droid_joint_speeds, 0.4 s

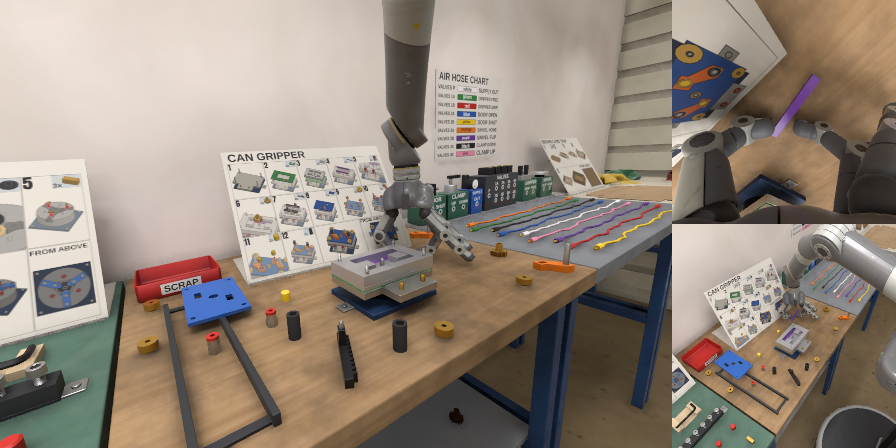R joints -9 64 -32 85 26 52 86, 654 -140 6, -3 -3 -100, -74 -67 4, 22, tips 0 -24 158, 30 125 157, 0 21 160, -30 122 159. Torso joints 880. Base. Camera 153 340 241, 85 -48 -22, -50 -86 -6

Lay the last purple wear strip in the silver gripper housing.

[0.01, 0.02, 0.01, -0.01, 0.01, -0.01, 0.00, 0.86, 0.000, 0.000, 0.000, 0.000, 0.000, 0.000, 0.000, 0.000, 0.000, 0.000, 0.000, 0.000, 0.000, 0.000, 0.000, 0.000]
